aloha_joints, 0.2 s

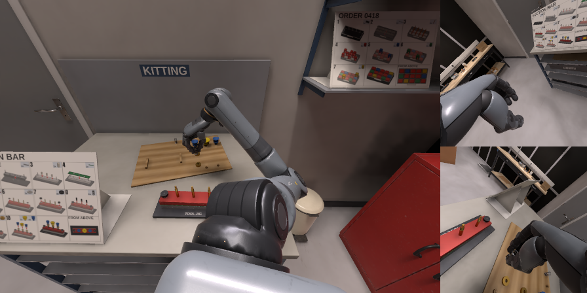R joints -32 45 66 123 91 -98 -31, 277 -559 1028, 0 -2 -100, 93 36 0, 6, tips 17 35 124, 24 57 125, 6 59 124, -14 43 56. L joints 76 126 -60 142 105 -51 25, 450 300 1129, 0 0 -100, -96 29 0, 32, tips 17 -22 124, 26 -71 124, 6 -71 124, -13 -40 67. Torso joints 646. Base. Head -77 36. Camera 69 -85 1416, 18 -78 -59, -98 -22 0
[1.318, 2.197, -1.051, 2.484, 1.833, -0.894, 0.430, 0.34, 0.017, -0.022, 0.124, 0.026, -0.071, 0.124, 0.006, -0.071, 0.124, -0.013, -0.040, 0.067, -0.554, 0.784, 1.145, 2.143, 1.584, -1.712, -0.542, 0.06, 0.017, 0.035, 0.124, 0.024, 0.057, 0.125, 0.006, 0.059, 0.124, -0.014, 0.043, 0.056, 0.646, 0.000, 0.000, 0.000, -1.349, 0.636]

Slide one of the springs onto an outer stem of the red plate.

[1.318, 2.196, -1.052, 2.484, 1.833, -0.893, 0.430, 0.33, 0.017, -0.022, 0.124, 0.026, -0.071, 0.124, 0.006, -0.071, 0.124, -0.013, -0.040, 0.066, -0.684, 0.752, 1.212, 2.240, 1.767, -1.719, -0.632, 0.00, 0.019, 0.045, 0.120, 0.023, 0.050, 0.122, 0.006, 0.055, 0.122, -0.013, 0.043, 0.056, 0.646, 0.000, 0.000, 0.000, -1.349, 0.636]
